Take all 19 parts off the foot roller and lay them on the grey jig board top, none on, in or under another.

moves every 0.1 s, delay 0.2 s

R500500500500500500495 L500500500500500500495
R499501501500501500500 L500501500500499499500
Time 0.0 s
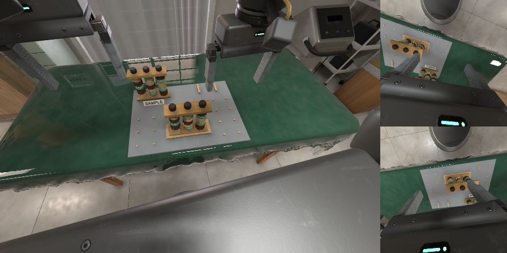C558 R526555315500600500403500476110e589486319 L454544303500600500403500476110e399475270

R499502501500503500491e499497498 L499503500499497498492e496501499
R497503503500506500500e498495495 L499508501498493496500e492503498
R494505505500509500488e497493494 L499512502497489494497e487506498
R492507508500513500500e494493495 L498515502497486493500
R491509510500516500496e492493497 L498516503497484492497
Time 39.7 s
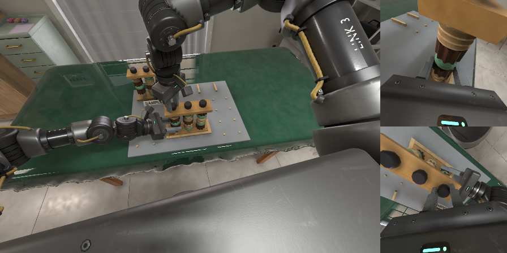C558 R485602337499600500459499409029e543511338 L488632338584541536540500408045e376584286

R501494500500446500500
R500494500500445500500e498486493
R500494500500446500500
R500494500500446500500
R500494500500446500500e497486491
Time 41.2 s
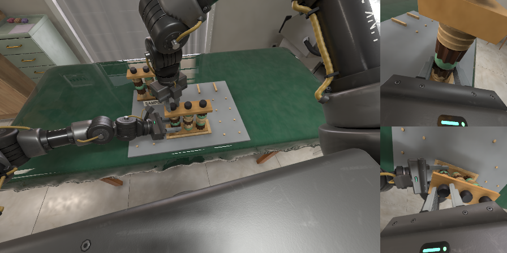C558 R485602337500600500563500578029e537496328 L488632338584541536540500408045e376584286

R501495500500446500500
R501496500500447500500e501498499
R501496499500446500500e501499500
R501496499500446500500
R501496500500446500500e501498498
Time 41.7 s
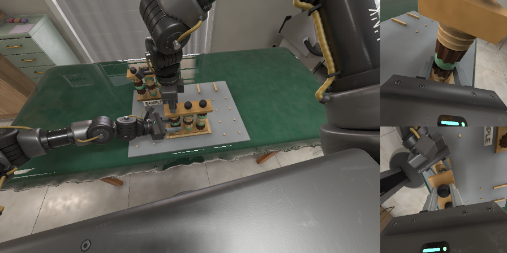C558 R485602337500600500482500598029e536495327 L488632338584541536540500408045e376584286

R501495500500446500500
R501495500500446500500e500496498
R501495500500446500500e502498500
R501495500500448500500
R501495500500457500500
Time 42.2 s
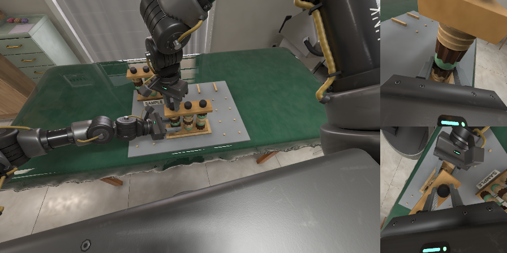C558 R485603337499600500409500541029e536495326 L488633338584541536540500408045e376584286

R501495500501468500500
R501495500501483500500
hold
hold
hold
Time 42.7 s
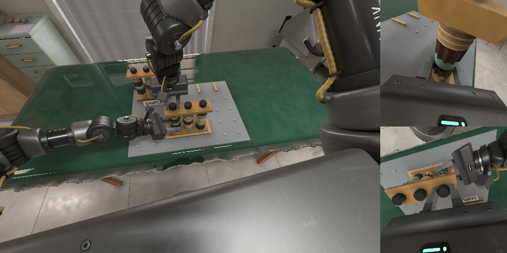C558 R485602337499600500401499485029e535494325 L488632338584541536540500408045e376584286

R500498501
R500500501500500500514
R500500501500500500509
R501500501
hold
R501501500500502500500
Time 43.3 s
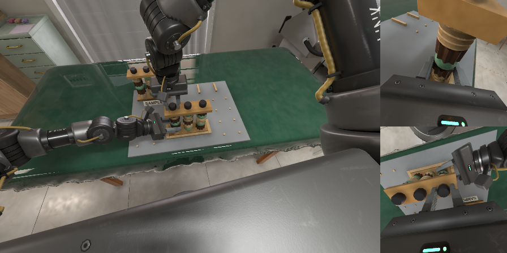C558 R484602337499600500401499485038e535494325 L488633338584541536540500408045e376584286

R500501500500511500500
R500501499500522500500
R501500499500536500500
R501500500500547500500
R500500500499552500500
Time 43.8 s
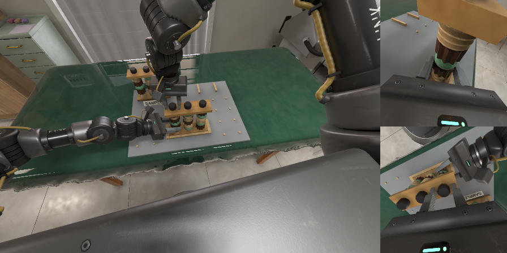C558 R485602337499600501401499515038e536495327 L488633338584541536540500408045e376584286

R500501501499554500500
R500501501500554500500e503508506
R500500501500554500500
R500499500500554500500
R501500501500553500500
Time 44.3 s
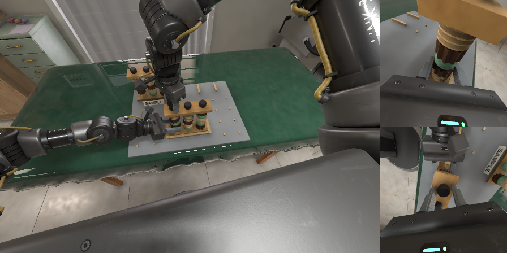C558 R485602337500600500455500589038e539500331 L488632338584541536540500408045e376584286

R501501501500553500500
R500500500500554500500e502507505
R500500500500553500500
R500500500500553500500
R500501500500553500500
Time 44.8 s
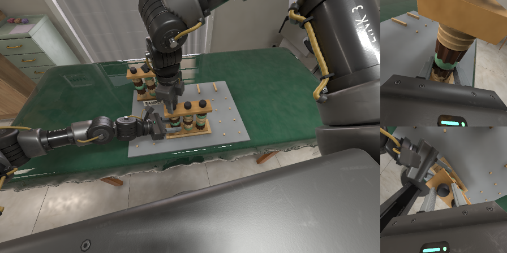C558 R485602337500600500539500592038e540504334 L488633338584541536540500408045e376584286

R500501500500554500500
R500500500500554500500e501507504
R500500500500554500500
R500499501500554500500
R500500501500553500500
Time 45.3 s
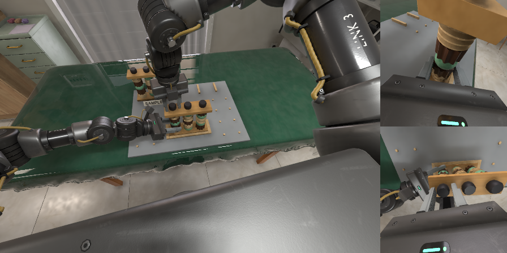C558 R485603337500600500599500512038e542510337 L488633338584541536540500408045e376584286

R501501501499554500500
R501501500499553500500e501505502
R500500500500554500500e499496498
R499500500500554500500
R500500500500553500500e500504501
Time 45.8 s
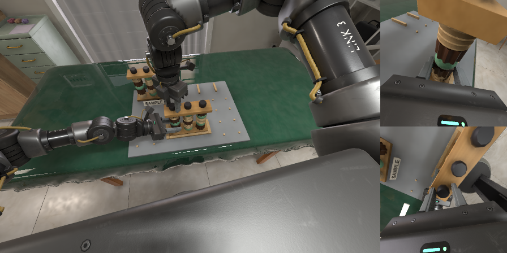C558 R485603337500600500567500426038e543513338 L488633338584541536540500408045e376584286

R500501500500554500500e499498499
R500500500500554500500
R500500500500553500500e500502501
R500501500499553500500e500500500
R500500501500552500500e499496498
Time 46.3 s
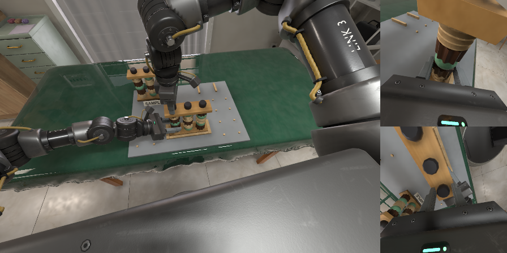C557 R484603337500600500487500401038e543513339 L488633339584541536540500408045e376584286

R500499501500543500500
R501500500500531500500
R501500500500517500500
hold
R500500501
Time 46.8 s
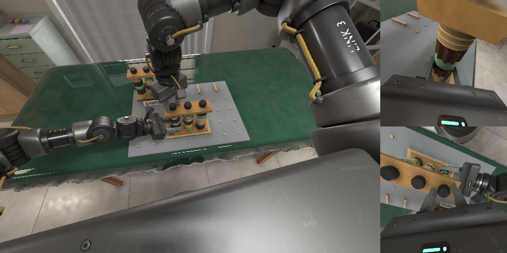C558 R485603337500600500422500437038e543514339 L488633338584541536540500408045e376584286

R500500501500499500493
hold
hold
R500500500500500500493
hold
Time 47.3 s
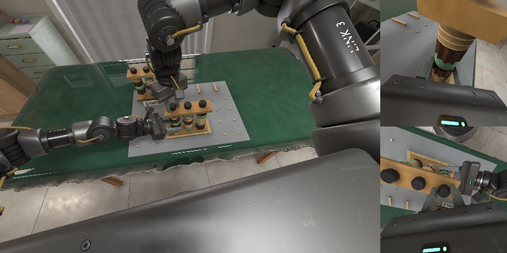C558 R485603337500600500422500437031e543514339 L488633338584541536540500408045e376584286

R500501501500500500493
hold
R500501501500500500493
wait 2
R500497501
R500494500500499500500
R500494500500490500500
R500494500500478500500e501490496
R500494500500463500500
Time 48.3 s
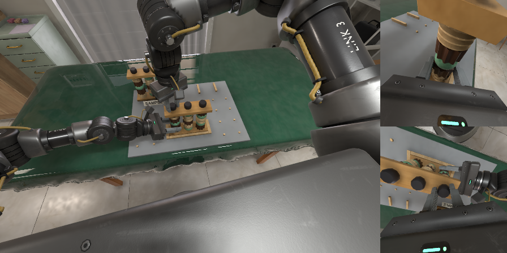C558 R485602336500600500423500436029e543513339 L488633338584541536540500408045e376584286

R500494500500452500500
R500494500500448500500e499486494
R500494500500447500500
R500494500500446500500
R500494499500446500500e498487492
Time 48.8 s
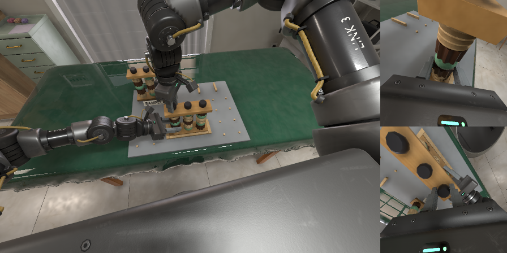C558 R485602337500600500477500403029e542510337 L488633338584541536540500408045e376584286

R500494499500446500500
R500494499500446500500
R500494499500447500500e498486492
R500494499500446500500
R500494499500446500500
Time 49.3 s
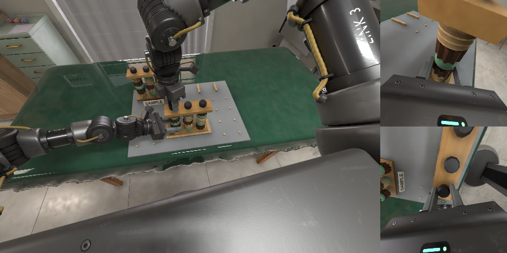C558 R485602337500600500574500433029e540504333 L488632338584541536540500408045e376584286

R500494499499446500500e497487492
R500494499499447500500
R500495499500447500500 L500504500
R500495499500447500500e496487490
R501495499500447500500
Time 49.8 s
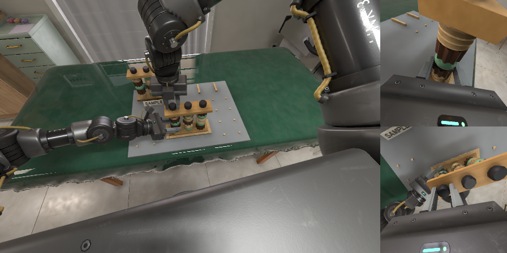C558 R484602337500600500598500522029e538499330 L488633338584541536540500408045e376584286

R501495500500446500500
R501495500500446500500
R502495500500446500500
R502495500500446500500e500495496
R502495500500446500500
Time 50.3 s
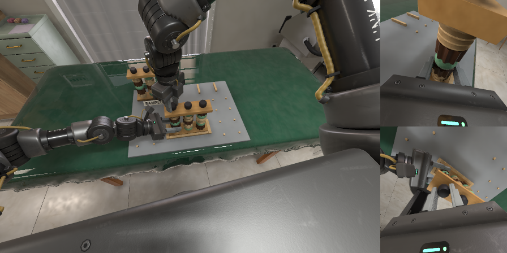C558 R484602337500600500539500592029e536495326 L488632338584541536540500408045e376584286

R501495500500447500500e502498499
R501496500500447500500
R501496501500446500500e500496498
R501496501501446500500e501498499
R501496500501447500500
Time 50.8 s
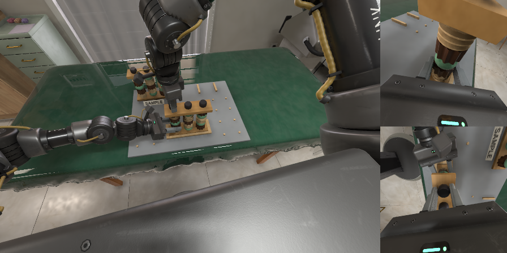C558 R484602337500600500446500584029e536494326 L488632338584541536540500408045e376584286

R501496500500447500500
R501496500500448500500
R501496500501456500500
R501496501501468500500
R501495501500483500500
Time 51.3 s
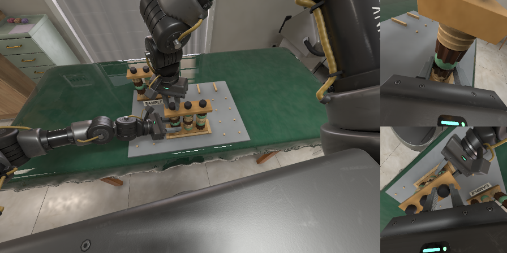C558 R484602337499600500401499515029e535493325 L488632338584541536540500408045e376584286

hold
hold
hold
R500498501
R500500501501500500515
R501501501501500500509
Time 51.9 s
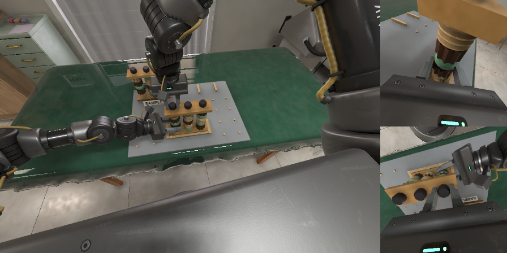C558 R484602337499600500401499485029e534492324 L488632338584541536540500408045e376584286

hold
R501501500
R500501499500504500500
R500501499499523500500
R500501500499543500500
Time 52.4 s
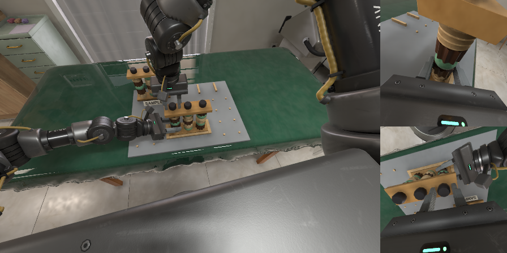C558 R484602337499600501401499485038e534492324 L488633338584541536540500408045e376584286

R500501501500554500500e509515514
R500500501500556500500
R501500500500557500500
R501500500500557500500
R500500500500557500500
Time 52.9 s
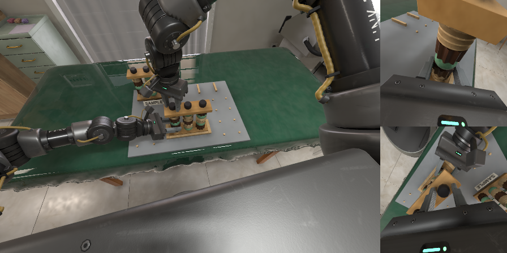C558 R484602337500600500415499553038e537497329 L488632338584541536540500408045e376584286

R500500501500557500500
R500500501500556500500
R500501500500556500500e502508506
R500501500500556500500
R500500500500557500500
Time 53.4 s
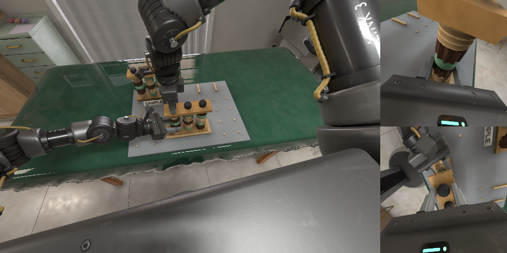C558 R485602337500600500510500600038e540503333 L488632338584541536540500408045e376584286

R500500500500557500500
R500501500500556500500
R500501500500556500500e501508504
R500500500500557500500e500502501
R500499500500556500500
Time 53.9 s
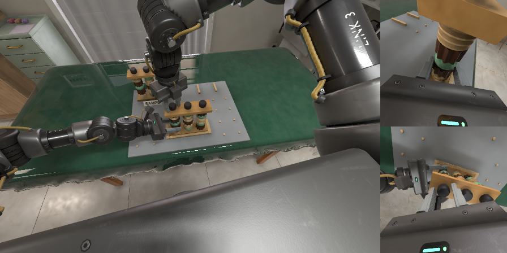C558 R484603337500600500590500544038e542509337 L488633338584541536540500408045e376584286

R500499500500557500500
R500500501500557500500e502509504
R500501501500556500500
R500500501500556500500e501504502
R500500501499557500500
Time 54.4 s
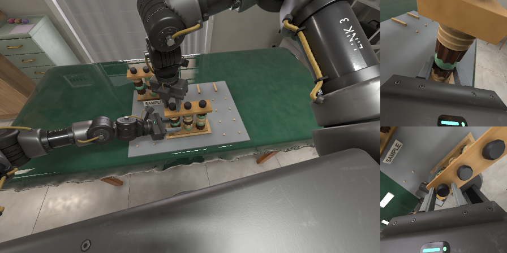C558 R484602337500600500590500456038e542511338 L488633338584541536540500408045e376584286

R500500500499557500500e500496498
R501500500500557500500
R501499500500556500500e501500500
R500500500500555500500e500497499
R500501500500545500500
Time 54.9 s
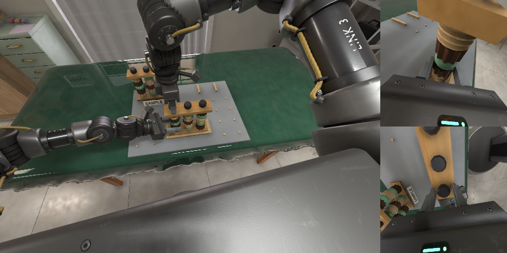C558 R484602337500600500502500400038e543513339 L488632338584541536540500408045e376584286

R500501500500532500500e500499500
R501500501500520500500
R501500501500512500500
hold
hold
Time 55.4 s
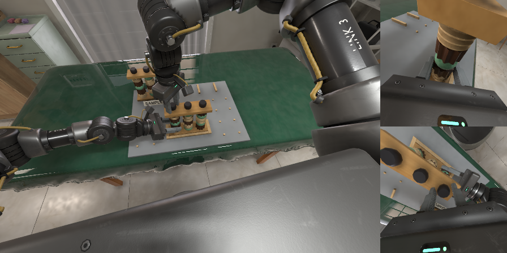C558 R484602337500600500445500417038e543512338 L488633338584541536540500408045e376584286

hold
R500500500500500500493
hold
hold
R500500501500500500493
hold
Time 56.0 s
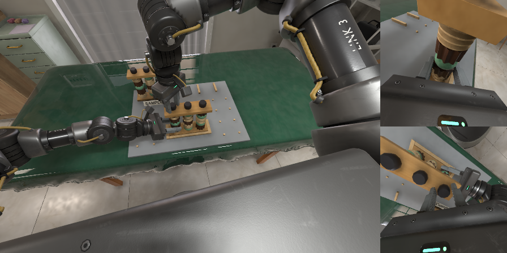C558 R484602337500600500441500420031e543512338 L488633338584541536540500408045e376584286

hold
hold
R500500501500500500493
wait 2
R500497501
R500495501500496500500
R500495501500478500500
R500494500500457500500
R500494500500446500500e499486493
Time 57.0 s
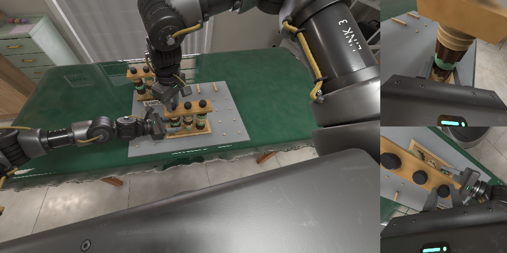C558 R485602337500600500442500418029e543512338 L488633338584541536540500408045e376584286

R500494500500443500500
R500495500500443500500
R500495499500443500500e498486493
R500499499500444500500
R500501500500443500500
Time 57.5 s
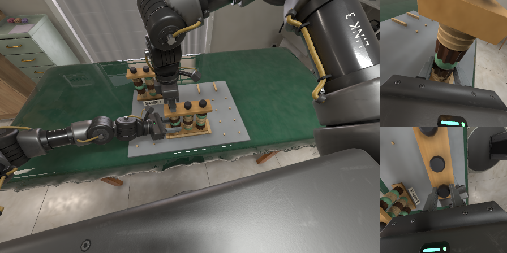C558 R484601337500600500528500404029e542507336 L488632338584541536540500408045e376584286

R500501500500444500500e497490493
R500501500500444500500
R500501500499444500500
R500501500499444500500e496490493
R500501500500444500500
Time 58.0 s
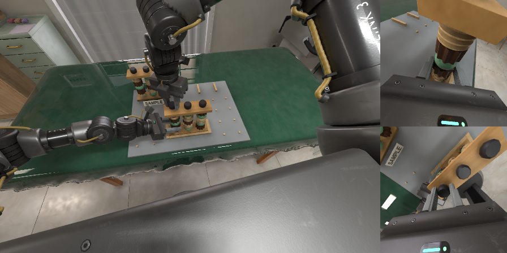C558 R484600337500600500598500482029e540501332 L488632338584541536540500408045e376584286

R501500499500443500500
R501500499500443500500
R501500500499444500500e495490492
R501500500499443500500
R501500500500443500500
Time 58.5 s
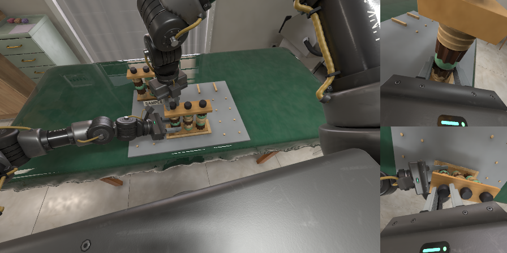C558 R484601337500600501575499566029e538497329 L488633338584541536540500408045e376584286

R501500500500444500500e499498498
R501500500500444500500
R501501500500444500500e500500500
R501500501500443500500e500500500
R501500501500444499500
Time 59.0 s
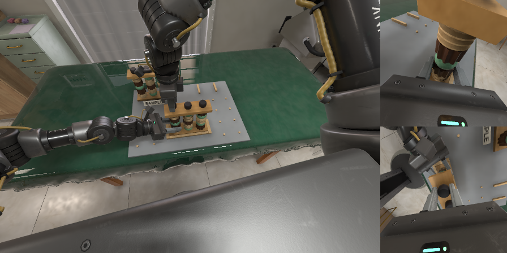C558 R484601337499600500474500597029e536494326 L488633338584541536540500408045e376584286

R501500501500443499500e500501500
R501500501500444500500
R501500501500445500500
R501500501500456500500
R501500501501468500500
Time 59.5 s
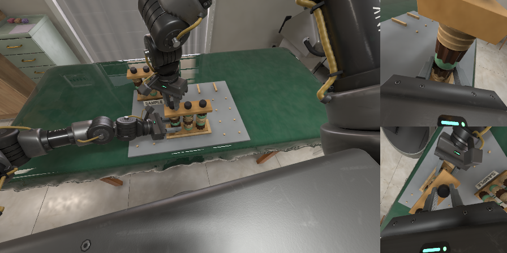C558 R484601337500600500408500538029e536494326 L488632338584541536540500408045e376584286

R501500501500480500500
R501500500500488500500
hold
hold
hold
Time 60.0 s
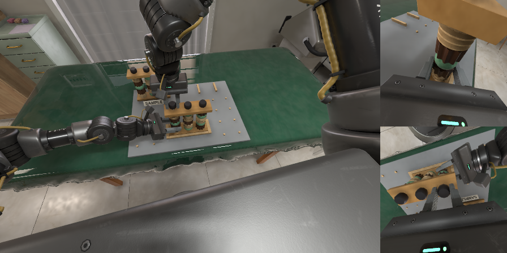C558 R484601337499600500401499486029e535492324 L488632338584541536540500408045e376584286

R500496501500501500500
R500490501500502500500
R501484502500504500500
R502482502500506500500
R505486507500510500500
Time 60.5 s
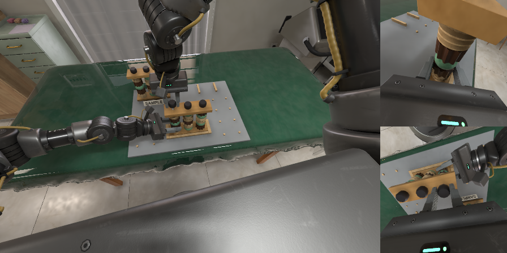C558 R485598337499600500401500487029e535491323 L488632338584541536540500408045e376584286

R508493512500514500500
R512498517500517500500
R514501520500519500500
R515502521500519500500
R516503522500519500500e516511514
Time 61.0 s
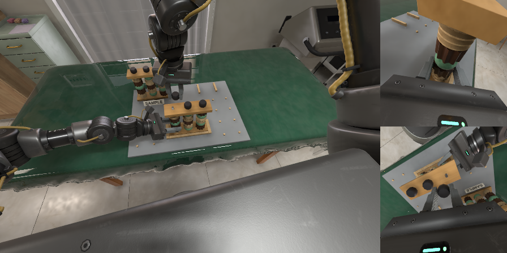C558 R489593343500600500401499514029e541489324 L488632338584541536540500408045e376584286

R516502522500519500500
R516502521500520500500e517514514
R515501520500520500500e516515513
R515502520500520500500
R515502521500520500500
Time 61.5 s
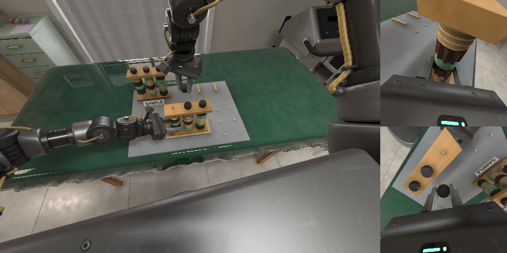C558 R497594354499600500412500547029e550496331 L488633338584541536540500408045e376584286

R515502520500519499500e511512509
R514503520500519499500
R514504521501520500500
R514505520501520500500
R513505518500520500500
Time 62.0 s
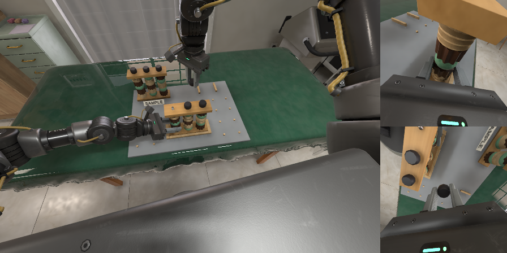C558 R505596364500600500434500575029e556501335 L488633338584541536540500408045e376584286

R513507517500519500500
R512508518500519500500
R511511518500519500500
R510513517500520500500
R510514516501520500500
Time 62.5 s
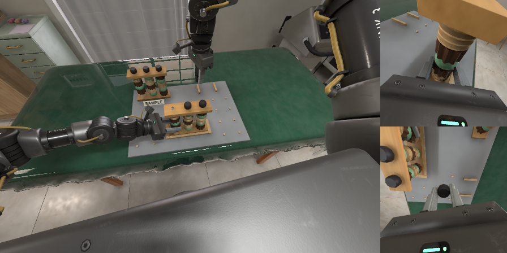C558 R511599373500600500460500592029e558506338 L488633338584541536540500408045e376584286

R509515515501520500500
R508517514500520500500
R507518513500519500500
R507519513500519500500
R506520513500519500500
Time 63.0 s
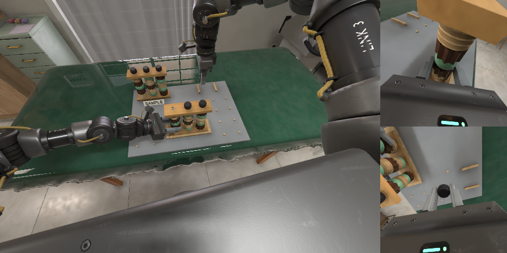C558 R516608381500600500498500600029e559516342 L488633338584541536540500408045e376584286

R506520513500520500500
R506520512501520500500
R506520512501519500500
R506521513500519500500
R505521513500519500500
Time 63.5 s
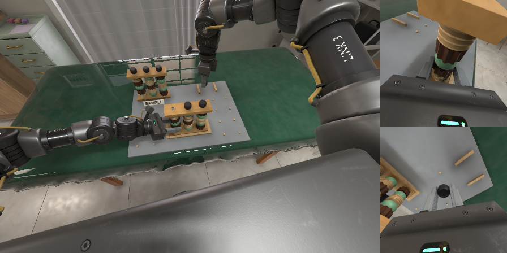C558 R519618387500600500533500594029e559526345 L488633338584541536540500408045e376584286

R505520511500520500500
R504518509501520500500
R504517508501519500500
R504522506500515500500
R503529505500512500500
